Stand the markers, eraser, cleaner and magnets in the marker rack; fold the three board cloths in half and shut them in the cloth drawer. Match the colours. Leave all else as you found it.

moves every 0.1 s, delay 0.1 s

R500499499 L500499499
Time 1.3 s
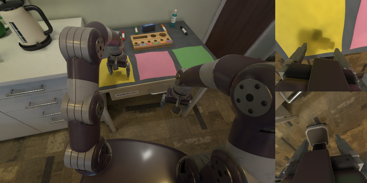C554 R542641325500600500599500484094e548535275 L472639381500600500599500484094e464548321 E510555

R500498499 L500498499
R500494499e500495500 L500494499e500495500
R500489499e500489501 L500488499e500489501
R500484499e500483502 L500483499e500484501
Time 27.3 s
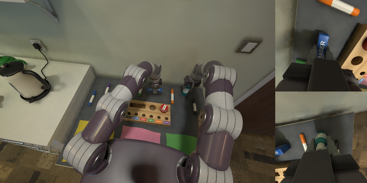C554 R589685389502598517599500486039e572585326 L531693388510599500499500400029e496598338 E510555

hold
hold
hold
hold
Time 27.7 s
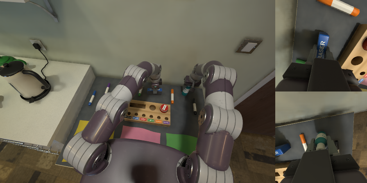C554 R589685389502598517599500486039e572585326 L531693388510599500499500400029e496598338 E510555

R499495498 L499495498
R499489498 L499489497
R499482496 L498480496
R498476494500501500500 L497473495
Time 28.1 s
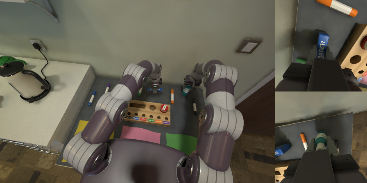C555 R589682388502598517599500486039e571584325 L531690388510599500499500400029e496596337 E510555

R497473493 L494470492
R495474492 L490473488500501500500
R491479490 L482481481499502500500
R486484487 L474488475499503500500
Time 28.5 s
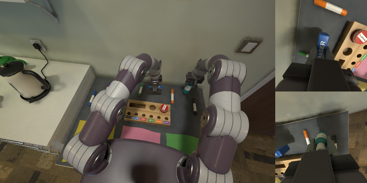C554 R588672386502598518599500485039e570575321 L528679384511599500498501400029e494584335 E510555

R482488485 L467494469499504500500
R480490483 L465497466500504501500
R479491482 L463498465500504501500
R480492482 L463499466499504501500
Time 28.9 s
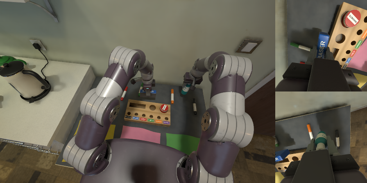C554 R581667379503598518599500485039e567567317 L515677371511599500492501400029e488570330 E510555

R480493483 L465501467499504500500
R480494483 L468503469499504500500
R482493484 L475506476499503501500
R483494485 L483508485499502501500
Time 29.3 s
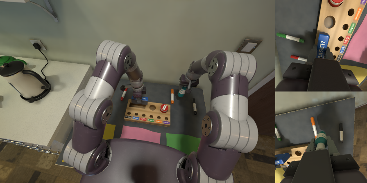C554 R572665372503598518599500485039e562561313 L501678359511599499487500401029e481562326 E510555

R488495489 L491508493
R492496493 L497506497
hold
hold
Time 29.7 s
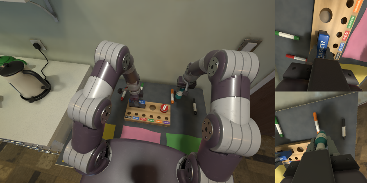C554 R568663368502598517599500485039e559557310 L498681356510599498485499401029e480562326 E510555

hold
hold
hold
L500499499
